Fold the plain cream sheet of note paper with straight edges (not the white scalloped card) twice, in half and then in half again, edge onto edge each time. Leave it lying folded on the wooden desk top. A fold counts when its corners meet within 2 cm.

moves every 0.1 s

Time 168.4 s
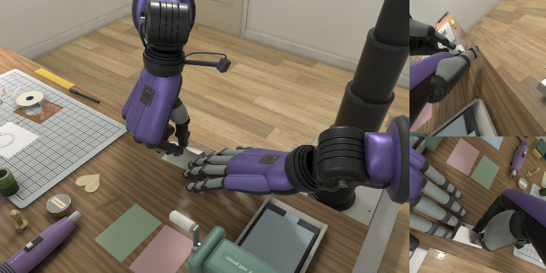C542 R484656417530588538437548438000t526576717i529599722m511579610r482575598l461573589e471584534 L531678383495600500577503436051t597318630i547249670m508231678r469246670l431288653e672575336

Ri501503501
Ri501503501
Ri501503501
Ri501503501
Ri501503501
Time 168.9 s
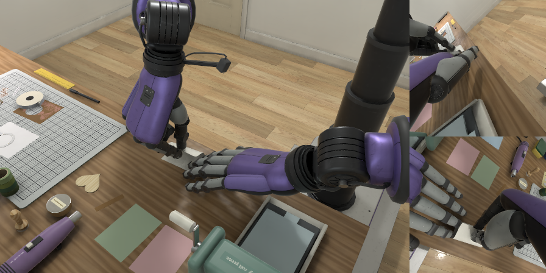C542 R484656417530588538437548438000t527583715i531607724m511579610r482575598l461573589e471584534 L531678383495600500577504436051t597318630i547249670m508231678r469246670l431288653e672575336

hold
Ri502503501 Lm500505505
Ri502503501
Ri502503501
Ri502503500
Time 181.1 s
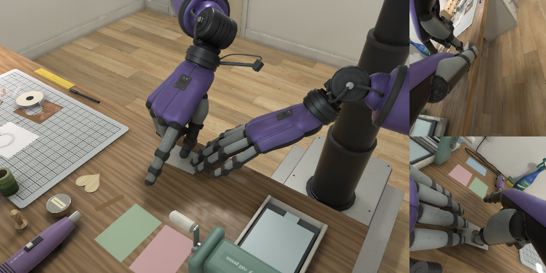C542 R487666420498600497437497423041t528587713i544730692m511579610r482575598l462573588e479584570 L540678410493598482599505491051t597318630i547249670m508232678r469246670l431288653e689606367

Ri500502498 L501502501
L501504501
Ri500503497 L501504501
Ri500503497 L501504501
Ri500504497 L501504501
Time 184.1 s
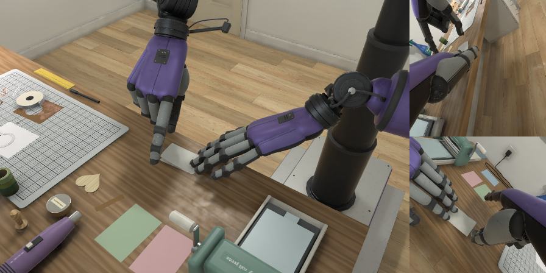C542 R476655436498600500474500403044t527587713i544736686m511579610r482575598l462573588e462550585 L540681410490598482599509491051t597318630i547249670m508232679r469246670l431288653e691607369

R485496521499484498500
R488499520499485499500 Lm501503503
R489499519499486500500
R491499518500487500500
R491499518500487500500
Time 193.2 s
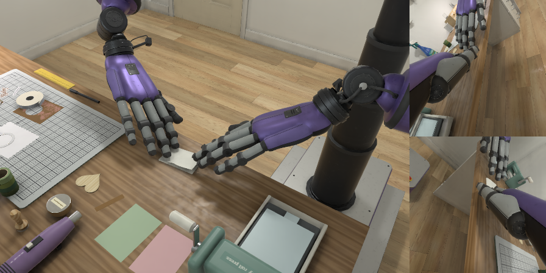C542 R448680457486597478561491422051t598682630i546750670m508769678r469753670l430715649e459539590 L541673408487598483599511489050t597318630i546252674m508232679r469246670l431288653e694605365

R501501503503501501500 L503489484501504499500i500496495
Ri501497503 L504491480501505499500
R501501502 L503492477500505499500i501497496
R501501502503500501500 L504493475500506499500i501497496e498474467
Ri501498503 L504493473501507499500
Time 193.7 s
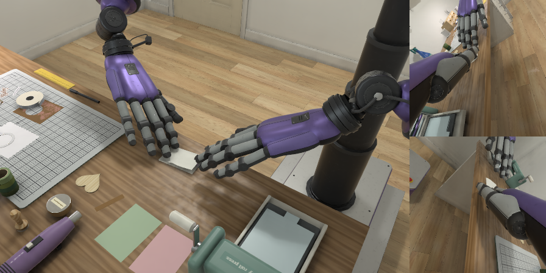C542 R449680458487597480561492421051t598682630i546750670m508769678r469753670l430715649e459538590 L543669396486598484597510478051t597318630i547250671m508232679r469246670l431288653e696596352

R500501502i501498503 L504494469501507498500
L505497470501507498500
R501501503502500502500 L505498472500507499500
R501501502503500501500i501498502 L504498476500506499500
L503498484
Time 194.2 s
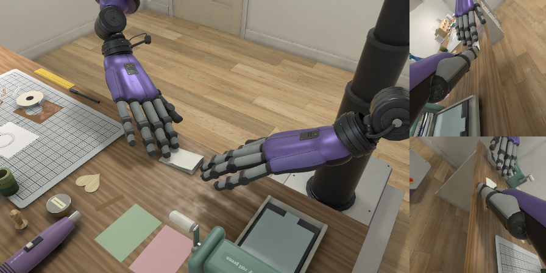C542 R448680458488597481561492421052t598682630i547751670m508769678r469753670l430715649e459538590 L545668381486598485593507465051t597318630i547250671m508232679r469246670l431288653e698583338

L501499495501500499500
hold
R501502503501500502500
L501500501
R501501502
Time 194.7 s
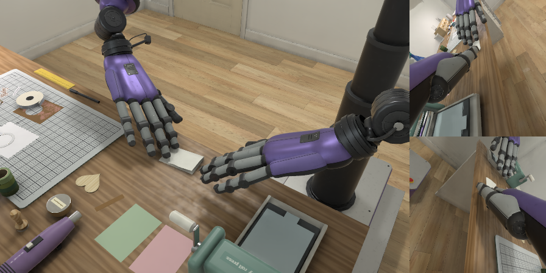C542 R448680458488597481560492421052t598682630i547751669m508769678r469753670l430715649e459538589 L545668381487598486594507466051t597318630i547250671m508232679r469246670l431288653e697582337

hold
hold
hold
L501500502
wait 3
R503502504501501502500
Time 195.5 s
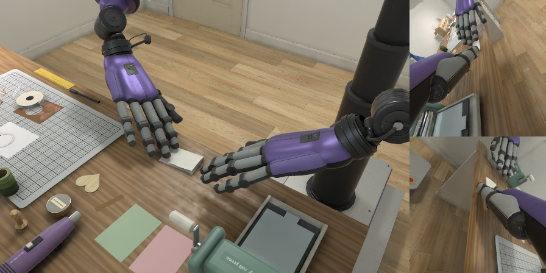C542 R448680458487597481561492421052t598682630i547751669m508769678r469753670l430715649e459538589 L545668381487598486594507466051t597318630i547250671m508232679r469246670l431288653e697582337

R506502507501503502500
R509501509502505501500i500497503
R511501510502506501500
R511502511501506502500
R513502512501506502500
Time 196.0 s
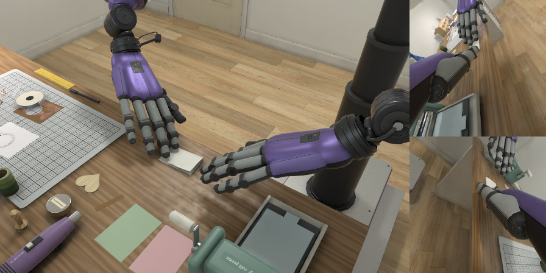C542 R452680461486597483552493415052t598682630i546751669m507769678r469753670l430715649e459533593 L545668381487598486594507466051t597318630i547250671m508232679r469246670l431288653e697582337

R514502513501506501500i502497503 L501499502
R515501512501507501500
R516502512502507501500
R519501511502507500500i503498503
R511481486497507499500
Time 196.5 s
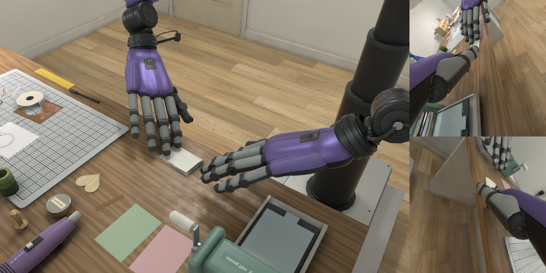C542 R460680466484598485537492407052t598682630i546751669m507769678r470753670l430715649e458526594 L545668381487598486594507466051t597318630i547250671m508232679r469246670l431288653e697582337

R499459452493509499500
R488447434492513499500i499501499
R477442435490515504500i499502498
R464442449487514514500
R480469481491514514500
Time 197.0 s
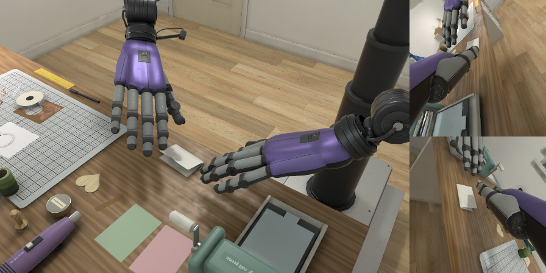C542 R457664445482596479525483405051t598682630i547751670m507768678r470753670l430715649e463536598 L545668381487598486594507466051t597318630i547250671m508232679r469246670l431288653e697582337

R508504516496516509500
R535536549502518503500
R560560578508520498500
R582575600513521495500
R583567594514521495500
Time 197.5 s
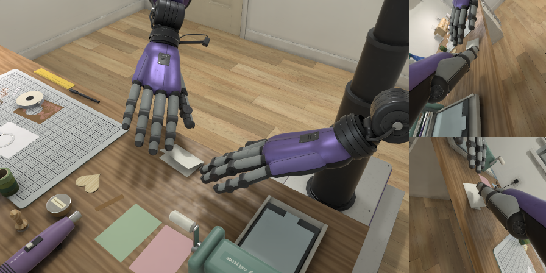C542 R466670452476595481510483402052t598682630i547751670m507768678r469753670l430715649e487556613 L545668381487598486594507466051t597318630i547250671m508232679r469246670l431288653e697582337

R572548571512521497500
R556528544509520499500
R541512519506518500500i500499501
R532506505507516501500i501496504
R527504498507513501500i501495506m501496505
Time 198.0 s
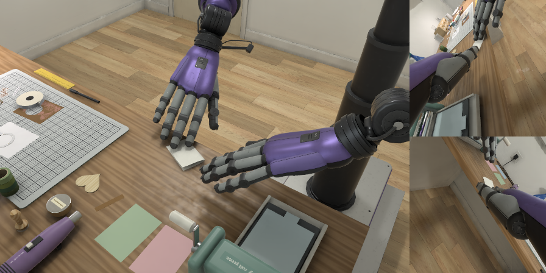C542 R493683474478597494476488404055t598682630i545755665m507772674r470753670l430715649e537576626 L545668381487598486594507466051t597318630i547250671m508232679r469246670l431288653e697582337

R525503496507511500500i502494507m501495506
R525504496507511500500i503494507m502495506
R524505495507511500500i503493508m502494507
R524505495506511499500
R524505494506510499500i504493508m502494507
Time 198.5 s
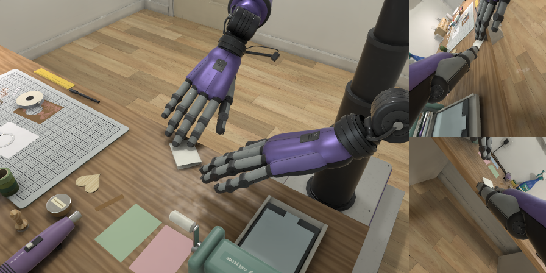C542 R504682471477597499454489412053t598682630i545753667m507770677r470753670l430715649e571589618 L545668381487598486594507466051t597318630i547250671m508232679r469246670l431288653e697582337

R523505493507510499500
R522504492507510498500i504493507m502495506
R521505491506509498500i504493507
R520505491506509498500m502495505
R519505492506509497500m502496504
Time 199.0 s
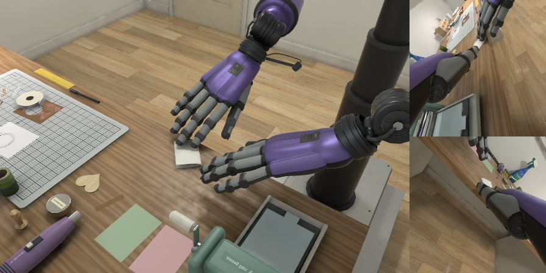C542 R514682466477597504437488423051t598682630i546750670m508767680r470753670l430715649e599594603 L545668381487598486594507466051t597318630i547250671m508232679r469246670l431288653e697582337

R519505491506509497500
R517505490506508497500i504496505m501497503
R516504491506508497500
R515504491506508497500m500498502
R514505491505507497500i503496504
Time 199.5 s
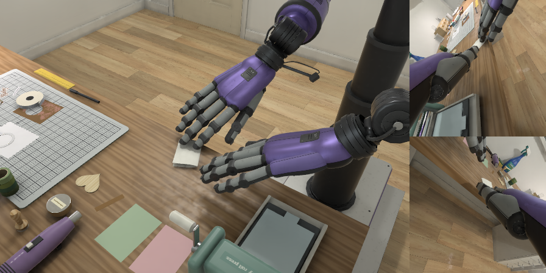C542 R522681461479597508424489436050t598682630i548750670m509767680r470753670l430715649e619595587 L545668381487598486594507466051t597318630i547250671m508232679r469246670l431288653e697582337

R513504490505506496500m500499502
R511504491505506496500i502496504
R510504492505506496500i502497504m500499502
R510504492504505497500m499499501
R509503493504505497500i503497504
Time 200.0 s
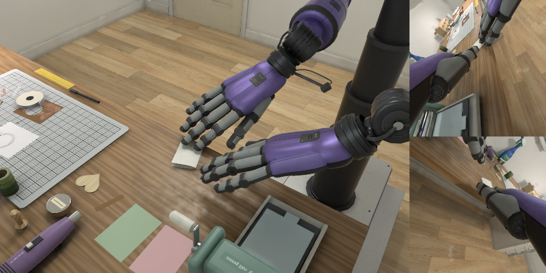C542 R527681455480597511416490446051t598682630i547751670m508768679r470753670l430715649e630595574 L545668381487598486594507466051t597318630i547250671m508232679r469246670l431288653e697582337

R506503495504503496500
R504503498504501496500
R502504501
Rm499499501
hold
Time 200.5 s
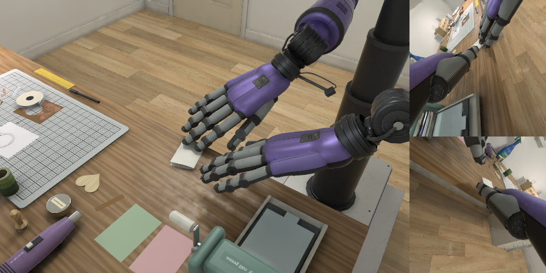C542 R529681454481597513414490449052t598682630i547751669m508768679r470753670l430715649e633595570 L545668381487598486594507466051t597318630i547250671m508232679r469246670l431288653e697582337

R501501501503499497500i502496504m499499501e487514487
R501495501502500498500e484515491
R500490500501500499500e483515495
R499489500499500501500i500499501m500501499e482513498
R499490500498499502500i498502497e480512502
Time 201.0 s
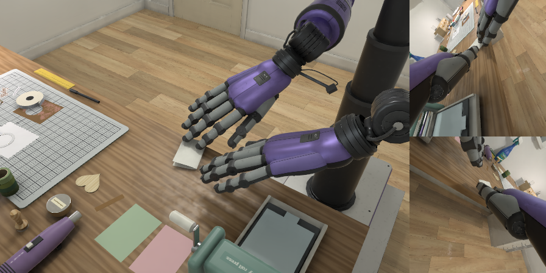C542 R528677453480597512414489449049t598682630i549748673m507767680r470753670l430715649e629596573 L545668381487598486594507466051t597318630i547250671m508232679r469246670l431288653e697582337

R498492501498499502500i498503496e477512505
R496493502497498501500e474512509
R496493501496496501500e471511512
R495494502496495502500e468511515
R494494502495495502500e464510518
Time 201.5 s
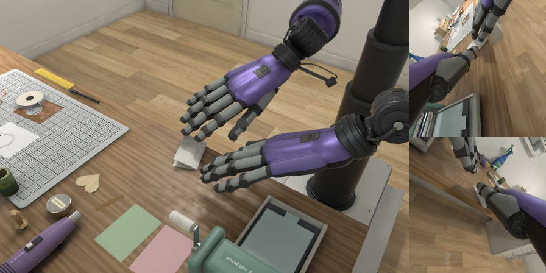C542 R526673453475597505418481446051t598682630i547750669m507768679r470753670l430715649e618597585 L545668381487598486594507466051t597318630i547250671m508232679r469246670l431288653e698582337

R493494503494494501500e457509521
R492494503494493501500e447509525
R490496504494493501500e439508527
R489496504493493501500e434504528
R488495504493492501500e438500525
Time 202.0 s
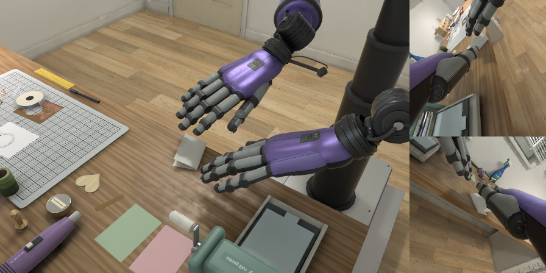C542 R521670453472595491426472439051t598682630i547750669m507768679r470753670l430715649e593597603 L545668381487598486594507466051t597318630i547250671m508232679r469246670l431288653e698582337

R488496504493491501500
R488497504493492502500
R488497503492493502500
R490498503492494502500
R491499503492495503500e478496508
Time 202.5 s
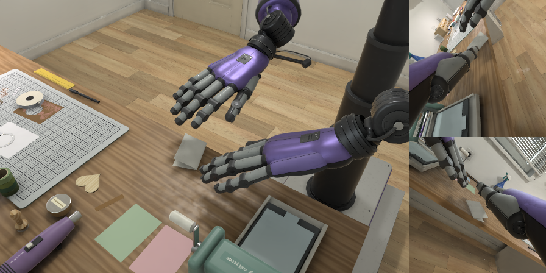C542 R514668453471592475437462433051t598682630i547751669m507768679r470753670l430715649e577590616 L545668381487598486594507466051t597318630i547250671m508232679r469246670l431288653e698582337

R492499502491496504500e485499504
R493500501492497505500
R495501501492498505500 L501500503500499500500
R496501500492499505500 L500499507500498500500
R496502502493500504500e523508486 L499500512500497500500
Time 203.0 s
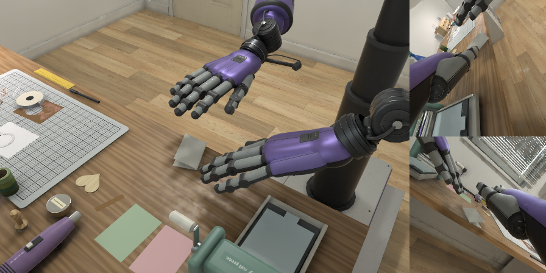C542 R510668452466584459445446435051t598682630i547751669m507768679r470753670l430715649e585586618 L545668382488598486594507467051t597318630i547250671m508232679r469246670l431288653e697583338

R496503502493501504500e512508487 L497500514500496500500
R497503502493500504500 L497501515500496500500
R498504501493499505500 L497501515500495500500
R496505501494499505500 L498502517499495500500
R495507501494499505500 L497501520499495500500
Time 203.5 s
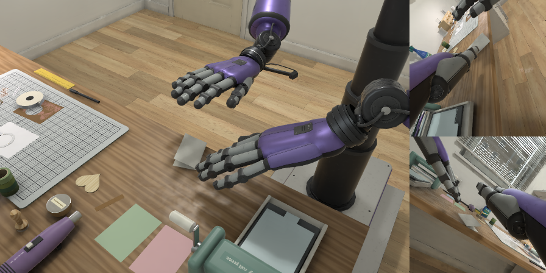C542 R508667451459574447452433444051t598682630i547751669m507768679r470753670l430715649e576586620 L543669390489598486597507476051t597318630i547250671m508232679r469246670l431288653e696590345

R495506500495498504500 L497501521499494500500
R495505500495498504500 L497501521500494499500
R494504499495498504500 L497501521500495499500
R494505499495499504500 L496501521500495500500
R495504499495499504500 L497501521500494500500e487511516
